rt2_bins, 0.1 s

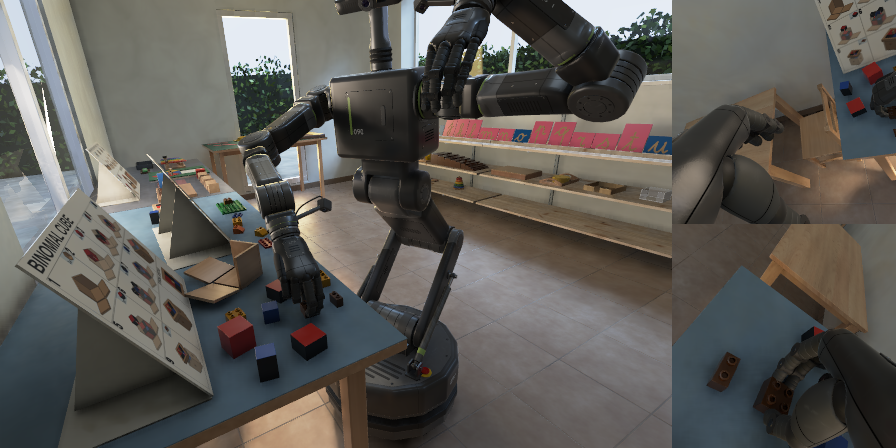R 545 147 762, -1 1 -100, 45 89 0, 26, tips 16 26 124, 24 67 125, 6 67 125, -10 41 64, -21 39 58. L 377 342 1128, 0 0 -100, -100 0 0, 96, tips 15 12 123, 21 -106 124, 4 -106 125, -13 -107 122, -28 -104 102. Base. Camera 961 581 1146, -72 -60 -34, -62 78 -6

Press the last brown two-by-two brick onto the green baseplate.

0 128 128 134 128 128 128 227 128 129 128 128 127 128 128 126 128 128 128 127 128 128 128 128 128 128 128 128 128 0 128 128 128 128 128 128 128 128 128 128 128 128 128 128 128 128 128 128
